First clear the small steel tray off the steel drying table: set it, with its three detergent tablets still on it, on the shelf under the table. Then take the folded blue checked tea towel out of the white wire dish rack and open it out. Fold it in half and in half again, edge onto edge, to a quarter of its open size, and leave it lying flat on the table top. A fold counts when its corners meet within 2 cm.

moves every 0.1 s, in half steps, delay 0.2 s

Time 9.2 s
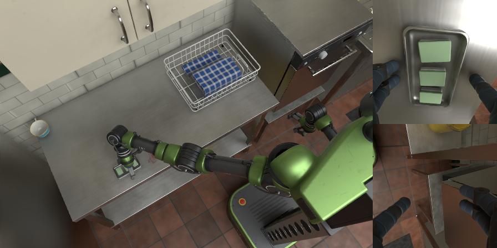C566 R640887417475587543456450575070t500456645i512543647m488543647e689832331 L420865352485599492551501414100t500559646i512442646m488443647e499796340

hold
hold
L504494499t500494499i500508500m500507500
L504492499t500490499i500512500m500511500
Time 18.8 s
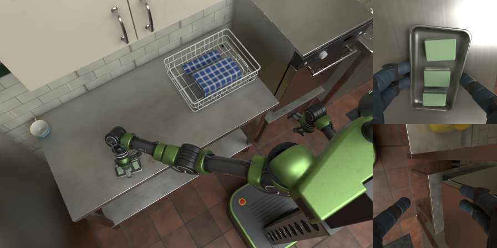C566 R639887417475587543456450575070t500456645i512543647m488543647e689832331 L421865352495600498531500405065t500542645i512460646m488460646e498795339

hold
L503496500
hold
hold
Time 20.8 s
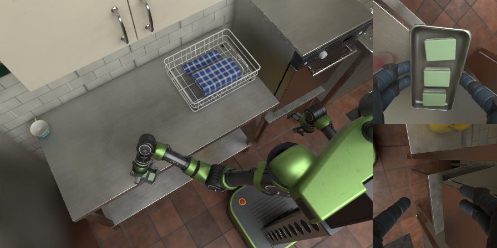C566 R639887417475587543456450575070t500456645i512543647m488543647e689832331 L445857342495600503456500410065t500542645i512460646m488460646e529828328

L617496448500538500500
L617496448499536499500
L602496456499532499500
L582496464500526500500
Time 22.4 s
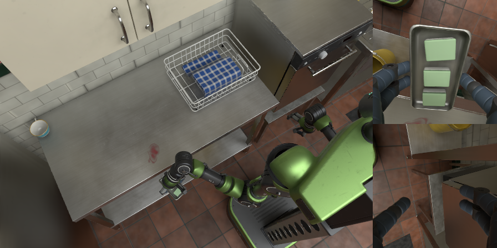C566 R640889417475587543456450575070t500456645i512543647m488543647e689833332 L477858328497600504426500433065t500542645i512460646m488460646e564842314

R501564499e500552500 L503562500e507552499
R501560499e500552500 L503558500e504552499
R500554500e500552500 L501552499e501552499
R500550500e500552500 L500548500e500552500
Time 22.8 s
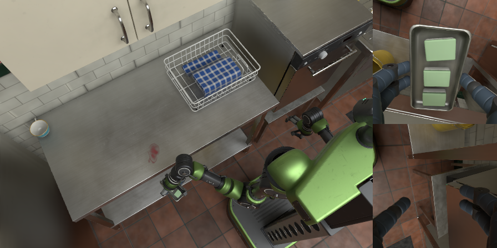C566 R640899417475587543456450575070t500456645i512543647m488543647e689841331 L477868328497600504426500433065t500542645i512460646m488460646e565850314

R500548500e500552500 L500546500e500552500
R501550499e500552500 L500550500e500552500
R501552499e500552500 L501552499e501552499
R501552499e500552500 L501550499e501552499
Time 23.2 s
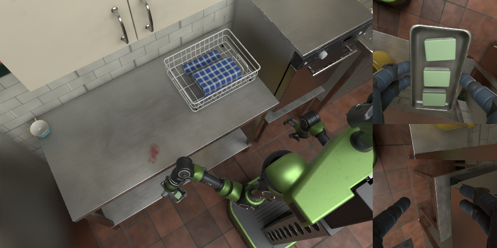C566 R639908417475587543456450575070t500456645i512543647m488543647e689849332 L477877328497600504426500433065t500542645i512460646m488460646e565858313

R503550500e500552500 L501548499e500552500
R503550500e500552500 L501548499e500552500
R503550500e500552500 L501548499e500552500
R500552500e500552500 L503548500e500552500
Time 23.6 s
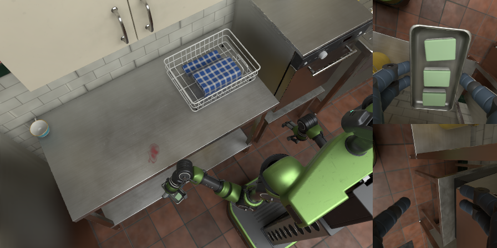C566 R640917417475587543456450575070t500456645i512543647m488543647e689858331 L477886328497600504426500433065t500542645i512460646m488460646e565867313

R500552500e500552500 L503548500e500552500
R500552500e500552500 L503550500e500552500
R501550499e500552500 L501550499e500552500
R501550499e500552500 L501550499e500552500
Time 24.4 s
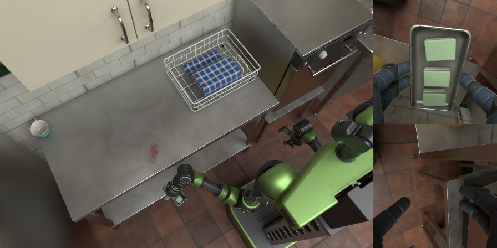C566 R640934417475587543456450575070t500456645i512543647m488543647e689876331 L477903328497600504426500433065t500542645i512460646m488460646e565885313

R501540501e500552500 L501538499e496552501
R501528501e499542501 L501526499e496542501
hold
R501506499
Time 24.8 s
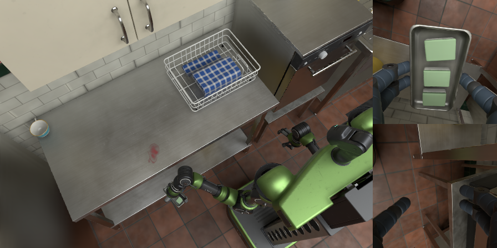C566 R640942417475587543456450575070t500456645i512543647m488543647e689885331 L477911328497600504426500433065t500542645i512460646m488460646e565893314

hold
hold
hold
L503500500
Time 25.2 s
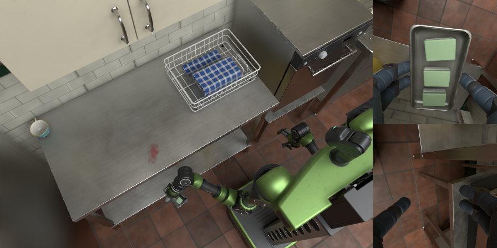C566 R640943417475587543456450575070t500456645i512543647m488543647e689888331 L477912328497600504426500433065t500542645i512460646m488460646e564896314

R500504500 L503504500
R500514500e500514500 L503512500e501514499
R500526500e500528500 L501524499e500528500
R501538499e500542500 L501536499e499542501
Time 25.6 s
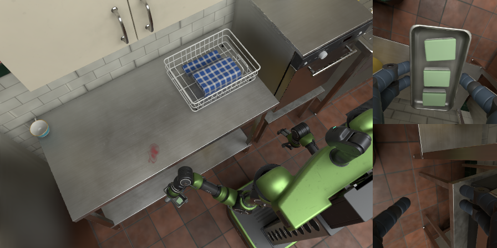C566 R640943417475587543456450575070t500456645i512543647m488543647e689888331 L477912328497600504426500433065t500542645i512460646m488460646e564896314

R501548499e500548500 L500548500e500550500
R501560499e500552500 L500558500e504552499
R503564500e500552500 L500562500e506554497
R501560501e500552500 L501558499e504552499
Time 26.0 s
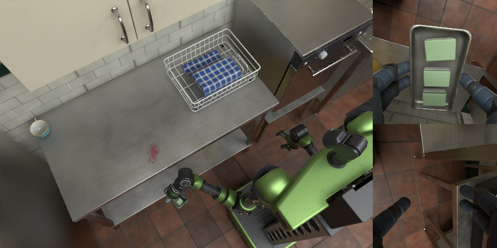C566 R640950417475587543456450575070t500456645i512543647m488543647e689893332 L477919328497600504426500433065t500542645i512460646m488460646e564902314

R501554501e500552500 L501554499e504552499
R500550500e500552500 L501548499e500552500
R501550499e500552500 L500548500e500552500
R501548499e500552500 L500546500e499552501
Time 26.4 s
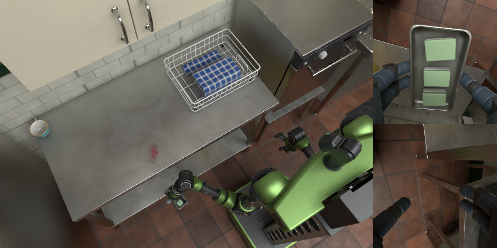C566 R640961417475587543456450575070t500456645i512543647m488543647e689902332 L477930328497600504426500433065t500542645i512460646m488460646e565911313

R501552499e500552500 L501550501e500552500
R500554500e500552500 L503552500e503552500
R500554500e500552500 L503550500e501552499
R500550500e500552500 L501548499e500552500
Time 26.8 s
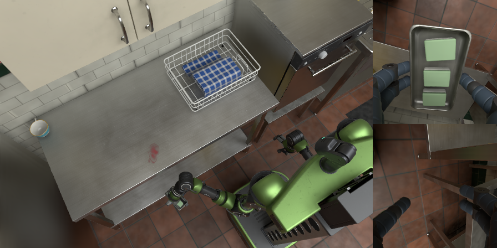C566 R640969417475587543456450575070t500456645i512543647m488543647e689911331 L477938328497600504426500433065t500542645i512460646m488460646e565920314

R500550500e500552500 L500548500e500552500
R501548499e500552500 L500546500e500552500
R501550499e500552500 L500548500e500552500
R501552499e500552500 L501550499e501552499
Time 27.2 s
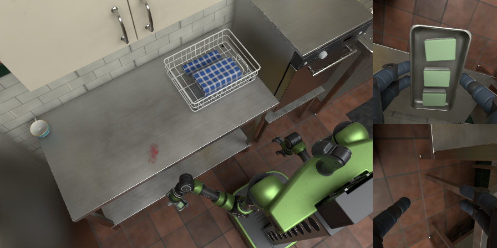C566 R640978417475587543456450575070t500456645i512543647m488543647e689920332 L477947328497600504426500433065t500542645i512460646m488460646e565928313

R501552501e500552500 L501550499e501552499
R501552501e500552500 L501550499e501552499
R500548500e500552500 L500548500e500552500
R500550500e500552500 L500548500e500552500
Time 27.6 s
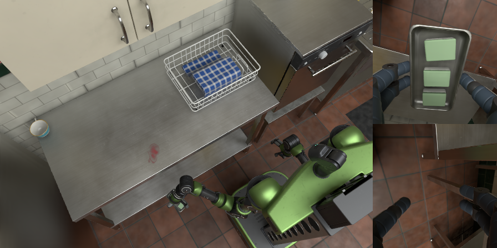C566 R640987417475587543456450575070t500456645i512543647m488543647e689928331 L477956328497600504426500433065t500542645i512460646m488460646e565937313

R500548500e500552500 L500548500e500552500
R501546499e500552500 L501542499e499552501
R501536499e500550500 L501534499e496548501
R501522499e500534500 L501520499e496534501
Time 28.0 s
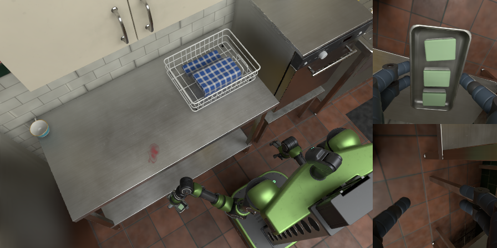C566 R640995417475587543456450575070t500456645i512543647m488543647e689937332 L477964328497600504426500433065t500542645i512460646m488460646e565946314

R500510500
hold
hold
L500522520
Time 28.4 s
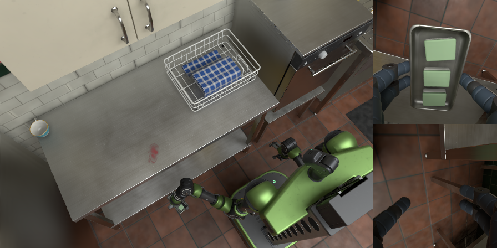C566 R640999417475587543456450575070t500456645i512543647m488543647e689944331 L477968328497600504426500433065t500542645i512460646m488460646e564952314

L497544540
L495570564
L492584578
L492592586
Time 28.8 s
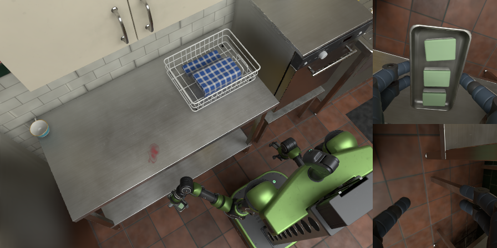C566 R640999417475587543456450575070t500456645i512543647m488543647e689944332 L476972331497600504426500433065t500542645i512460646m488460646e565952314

L490594588
L492594586
L492594586
L492594586
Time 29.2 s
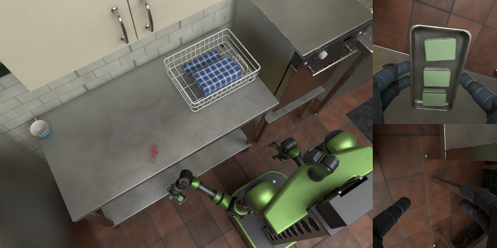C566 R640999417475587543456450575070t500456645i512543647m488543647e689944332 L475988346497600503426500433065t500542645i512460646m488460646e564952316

L492594586
L490592588
L492592586
L492588583
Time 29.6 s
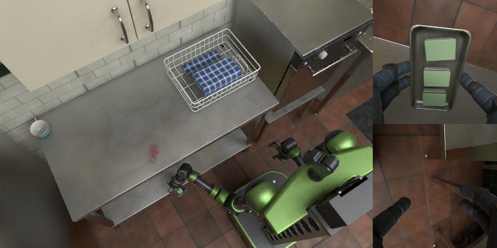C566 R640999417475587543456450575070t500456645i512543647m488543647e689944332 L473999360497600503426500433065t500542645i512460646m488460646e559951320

L493584576
L492574566
L492568558
L491564551
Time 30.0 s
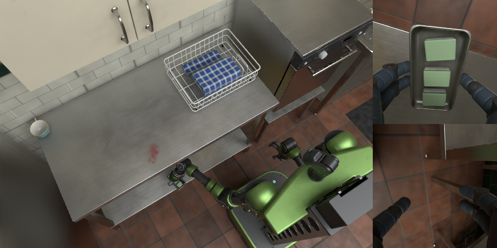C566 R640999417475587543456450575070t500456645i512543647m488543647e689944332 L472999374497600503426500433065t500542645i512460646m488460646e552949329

L491562548
L491560542
L491552537
L494534523
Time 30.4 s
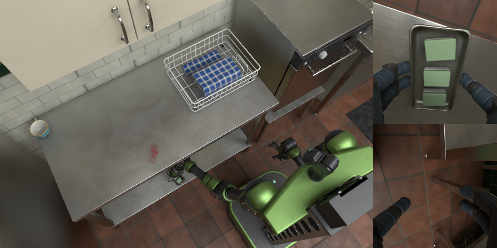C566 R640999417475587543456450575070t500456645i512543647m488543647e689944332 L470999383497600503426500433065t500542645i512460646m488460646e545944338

hold
hold
hold
hold
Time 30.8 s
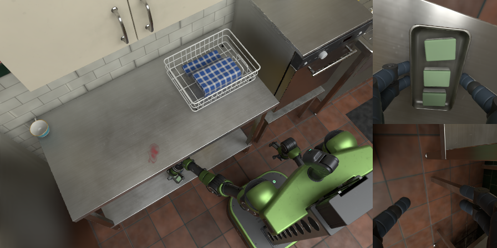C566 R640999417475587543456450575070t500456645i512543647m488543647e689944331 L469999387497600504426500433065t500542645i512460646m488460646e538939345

hold
L500498500
L499500499
hold
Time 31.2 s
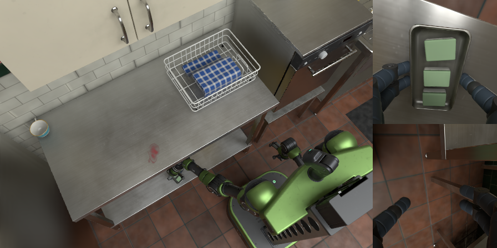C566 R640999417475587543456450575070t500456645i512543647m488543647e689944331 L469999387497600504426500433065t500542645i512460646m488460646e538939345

hold
hold
hold
L500500500
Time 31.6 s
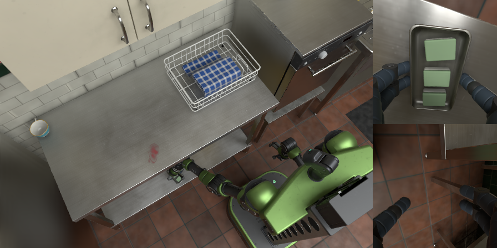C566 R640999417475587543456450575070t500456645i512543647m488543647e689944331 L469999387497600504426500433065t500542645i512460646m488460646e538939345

L500504500
L500508500
L500510500
L500510500
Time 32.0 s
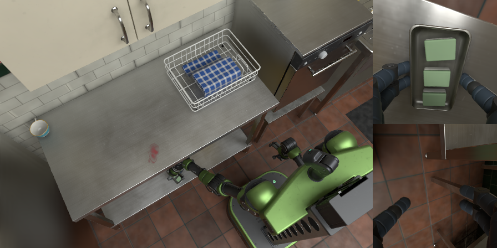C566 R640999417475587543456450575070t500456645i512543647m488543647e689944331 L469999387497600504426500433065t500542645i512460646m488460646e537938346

L501510499
L501508501
L501508501
L501496499
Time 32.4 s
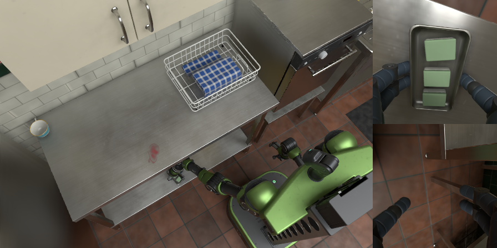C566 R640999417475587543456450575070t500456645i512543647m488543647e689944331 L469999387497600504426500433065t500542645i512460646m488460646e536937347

hold
hold
hold
hold
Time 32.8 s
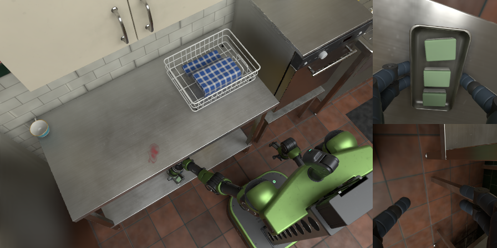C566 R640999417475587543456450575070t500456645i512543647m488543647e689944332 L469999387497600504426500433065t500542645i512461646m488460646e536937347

hold
Lt500492500i500507500m500507499
Lt500500499i500501500m500501500
Lt500501500i500499500m500499500
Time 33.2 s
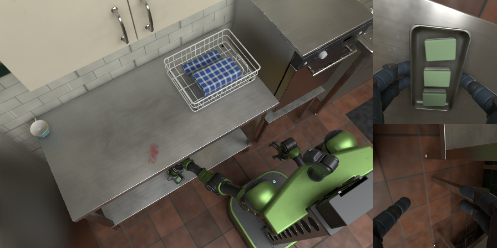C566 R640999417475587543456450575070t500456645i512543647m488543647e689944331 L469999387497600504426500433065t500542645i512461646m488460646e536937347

Lt500502500i500497500m500497500
Lt500503500i500496500m500496500
Lt500507500i500492500m500492500
L501498501t500508500i500491500m500491500
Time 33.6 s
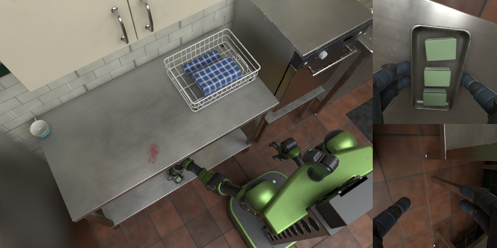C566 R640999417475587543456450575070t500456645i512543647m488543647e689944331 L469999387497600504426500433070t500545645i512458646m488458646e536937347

Lt500505500
Lm500497500
L500484500501502501500i500499500
L499456499504506501500
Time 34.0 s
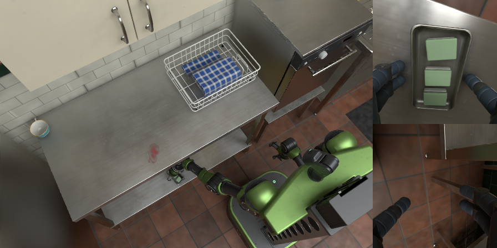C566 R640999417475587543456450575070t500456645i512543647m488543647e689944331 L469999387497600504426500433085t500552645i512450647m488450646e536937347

L504430493504512501500
L510412485503516500500
L519410473503518497500
L523414464503520497500
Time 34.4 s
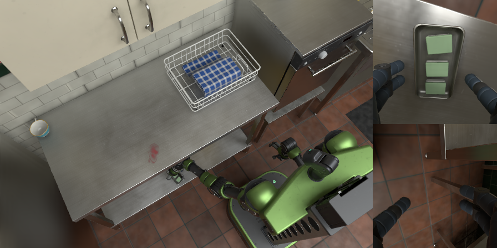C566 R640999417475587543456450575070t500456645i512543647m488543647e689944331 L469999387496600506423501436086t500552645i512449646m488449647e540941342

L529414452503522497500
L535406444503526497500
L539396437501528499500
L542392434501530499500
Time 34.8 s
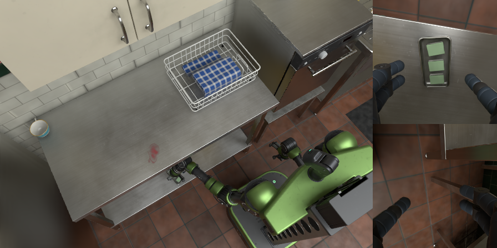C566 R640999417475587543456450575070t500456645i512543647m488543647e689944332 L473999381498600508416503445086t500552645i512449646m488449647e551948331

L542390434501530499500
L542390434501532499500
L542390434503532500500
L543390433503534500500
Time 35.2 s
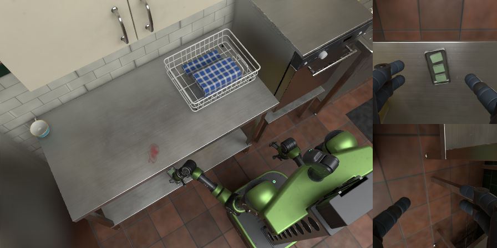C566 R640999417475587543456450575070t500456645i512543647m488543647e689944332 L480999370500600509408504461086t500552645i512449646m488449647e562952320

L543390433504532501500
L543390433503532503500
L542392434504532504500
L542392437503532506500
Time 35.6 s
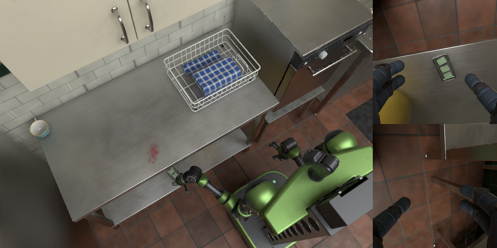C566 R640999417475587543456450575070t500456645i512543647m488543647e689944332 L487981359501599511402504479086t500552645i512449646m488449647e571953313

L537404444503532506500
L530424454503532506500
L520450469503528503500
L509474483
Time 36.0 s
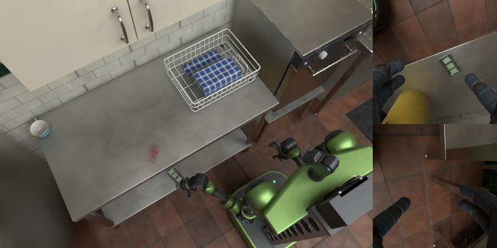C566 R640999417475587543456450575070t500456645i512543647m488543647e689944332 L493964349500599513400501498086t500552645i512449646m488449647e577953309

hold
hold
hold
hold
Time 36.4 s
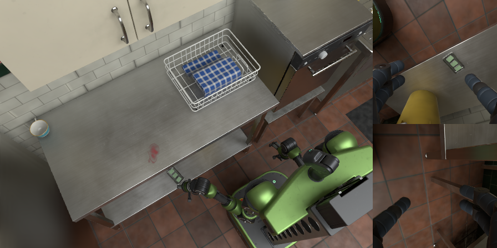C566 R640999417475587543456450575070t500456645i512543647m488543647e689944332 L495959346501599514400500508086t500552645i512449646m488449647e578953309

hold
hold
L501500501
hold
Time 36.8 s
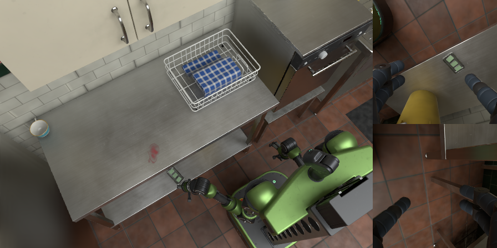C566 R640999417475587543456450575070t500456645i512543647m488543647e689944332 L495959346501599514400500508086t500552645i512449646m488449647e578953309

hold
hold
hold
R500494500 L501494499
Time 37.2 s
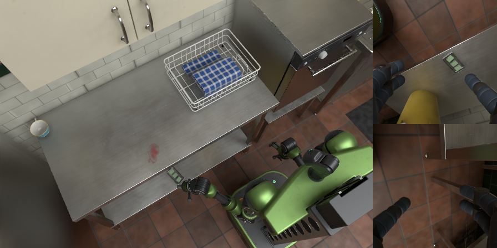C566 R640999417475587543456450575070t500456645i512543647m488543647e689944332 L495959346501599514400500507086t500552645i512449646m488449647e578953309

R500486500e500486500 L501486499e500486500
R500474500e500474500 L500474500e500474500
R500462500e500460500 L500462500e501460499
R500452500e500452500 L500452500e500452500
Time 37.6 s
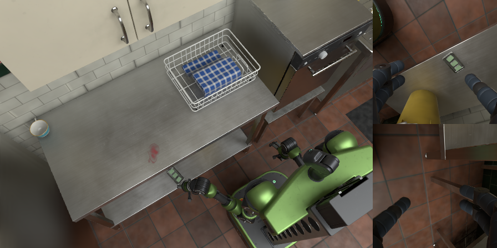C566 R640998417475587543456450575070t500456645i512543647m488543647e689943332 L495958346501599514400500507086t500552645i512449646m488449647e578952309

R501442499e500448500 L501442499e496448501
R500436500e500446500 L501434499e491448503
R501440499e500448500 L501438499e494448503
R500444500e500448500 L500444500e496448501
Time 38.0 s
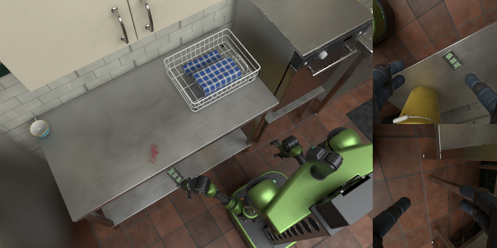C566 R640989417475587543456450575070t500456645i512543647m488543647e689936332 L495950346501599514400500507086t500552645i512449646m488449647e577945309

R500446500e500448500 L500448500e499448501
R500446500e500448500 L500446500e499448501
R500448500e500448500 L500448500e500448500
R500448500e500448500 L500446500e500448500
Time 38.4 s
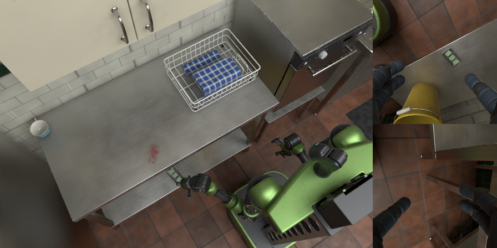C566 R640980417475587543456450575070t500456645i512543647m488543647e689927332 L495940346501599514400500507086t500552645i512449646m488449647e577936309

R500448500e500448500 L500448500e500448500
R500450500e500448500 L501450499e501448499
R501448499e500448500 L501448499e500448500
R501448499e500448500 L501448499e500448500
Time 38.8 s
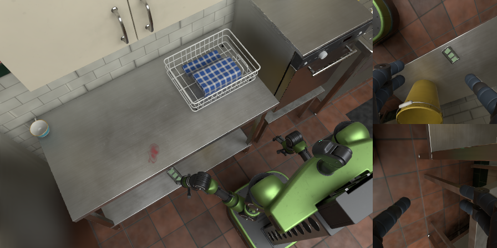C566 R639971417475587543456450575070t500456645i512543647m488543647e689918332 L495931346501599514400500507086t500552645i512449646m488449647e577927309

R501448499e500448500 L500448500e500448500
R500448500e500448500 L500448500e500448500
R500448500e500448500 L500448500e500448500
R500450500e500448500 L501448499e501448499
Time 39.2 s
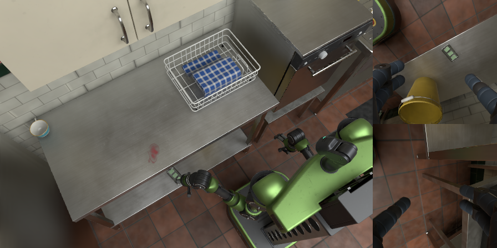C566 R640962417475587543456450575070t500456645i512543647m488543647e689909332 L495923346501599514400500507086t500552645i512449646m488449647e577919309

R500448500e500448500 L501446499e500448500
R500448500e500448500 L501448499e500448500
R500446500e500448500 L500446500e500448500
R501448499e500446500 L500448500e500448500
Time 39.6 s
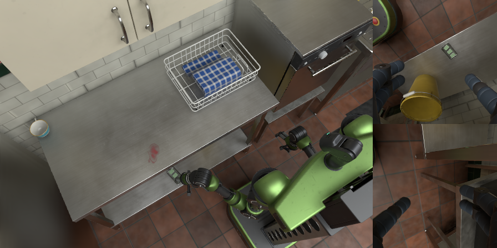C566 R639953417475587543456450575070t500456645i512543647m488543647e689901332 L495914346501599514400500507086t500552645i512449646m488449647e577910309

R501448499e499446499 L500448500e500446500
R503448500e499446499 L501448499e501446499
R501450501e500446500 L501450499e504446499
R500458500e500446500 L501458499e509446497
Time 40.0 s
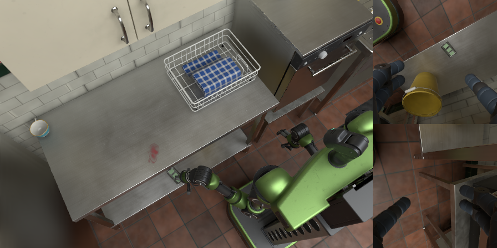C566 R640945417475587543456450575070t500456645i512543647m488543647e689892332 L495905346501599514400500507086t500552645i512449646m488449647e577901309

R500468500e500456500 L501468499e507456496
R501480499e500472500 L503480500e504472499
hold
hold
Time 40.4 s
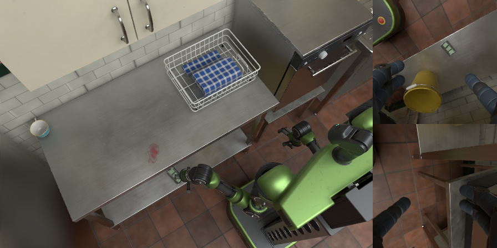C566 R639938417474587543456450575070t500456645i512543647m488543647e689883332 L495898346501599514400500507086t500552645i512449646m488449647e578892309

R500498500 L500498500
hold
hold
hold
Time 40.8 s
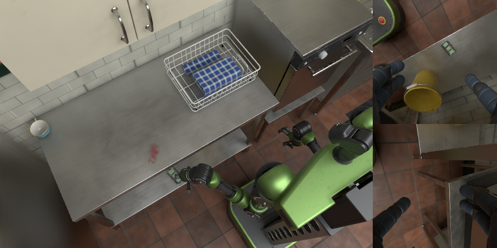C566 R640937417475587543456450575070t500456645i512543647m488543647e689881332 L495898346501599514400500507086t500552645i512449646m488449647e578891309

hold
R501494499 L501492499
R501486499e500486500 L501484499e499486501
R501474499e500474500 L501472499e500474500
